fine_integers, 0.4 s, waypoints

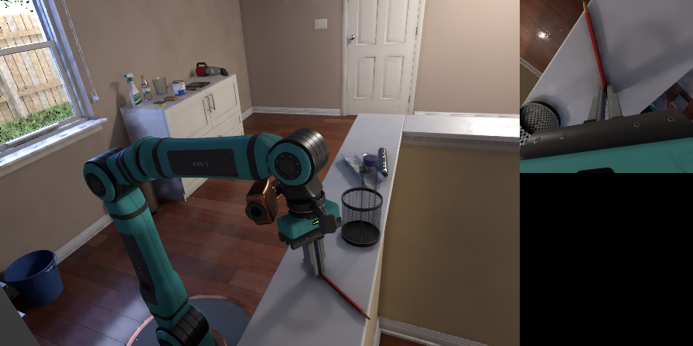R 455 302 1135, 17 3 -99, 16 -99 0, 6. Camera 881 75 1605, -84 27 -47, 36 93 -11
45516,30237,113547,-31062,-2516,-2685,647

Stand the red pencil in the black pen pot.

45090,30524,119337,-30830,-2115,-2220,0
